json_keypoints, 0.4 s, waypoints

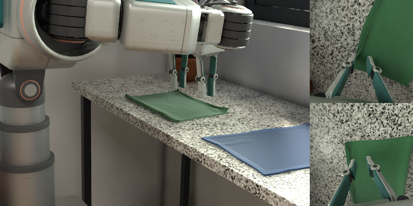R 575 -89 63, 4 -3 -100, -98 -17 -4, 27. L 604 112 44, 2 -2 -100, -98 -18 -2, 28. Camera -355 -1319 443, 50 82 -26, 86 -51 3
{"right": {"points": [569.4, -85.0, 183.2, 598.0, -84.9, 64.2, 551.2, -92.9, 62.5]}, "left": {"points": [601.1, 115.0, 163.6, 580.3, 107.9, 43.2, 627.8, 116.8, 44.2]}}

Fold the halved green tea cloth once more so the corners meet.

{"right": {"points": [487.3, -11.4, 195.2, 525.0, -6.8, 79.0, 487.7, -35.9, 75.4]}, "left": {"points": [590.6, 121.6, 178.1, 582.9, 101.4, 57.6, 620.9, 131.3, 59.8]}}
